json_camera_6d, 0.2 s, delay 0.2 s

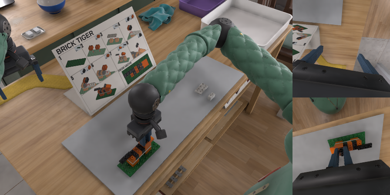R -4 144 861, 1 68 74, -67 55 -50, 15. L -392 -36 805, 2 67 74, -76 49 -42, 110. Camera 829, -2 -67 -74
{"right": {"position": [-0.004, 0.144, 0.861], "rotation": [0.744, 0.485, -0.459, -0.668, 0.554, -0.497], "gripper": 0.015}, "left": {"position": [-0.392, -0.036, 0.805], "rotation": [0.644, 0.556, -0.525, -0.765, 0.485, -0.424], "gripper": 0.110}}

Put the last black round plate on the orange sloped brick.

{"right": {"position": [-0.004, 0.147, 0.865], "rotation": [0.744, 0.485, -0.459, -0.668, 0.554, -0.497], "gripper": 0.007}, "left": {"position": [-0.392, -0.036, 0.805], "rotation": [0.644, 0.556, -0.525, -0.765, 0.484, -0.425], "gripper": 0.110}}
